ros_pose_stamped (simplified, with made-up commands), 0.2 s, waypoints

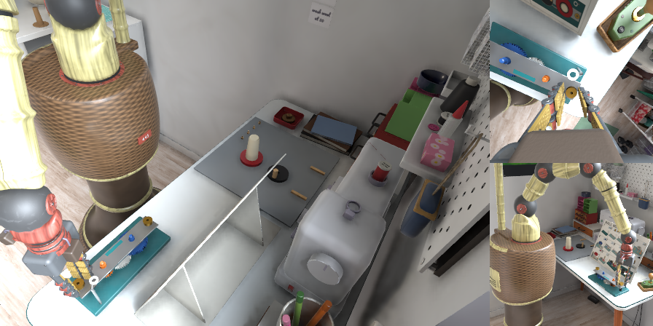R 398 -445 830, 1 0 -100, 42 -91 0, 30. Base. Camera 820 -559 1542, -29 64 -71, 87 48 8
pose: {position: {x: 0.3979, y: -0.4453, z: 0.8304}, orientation: {x: -0.977, y: -0.213, z: -0.003, w: 0.000}}
gripper: {position: 0.0304}
base: {forward: 0.0000, left: 0.0000, turn_left: 0.000}

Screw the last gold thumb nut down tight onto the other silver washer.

pose: {position: {x: 0.3984, y: -0.4452, z: 0.8305}, orientation: {x: -0.899, y: -0.438, z: -0.002, w: -0.001}}
base: {forward: -0.0001, left: -0.0001, turn_left: 0.000}
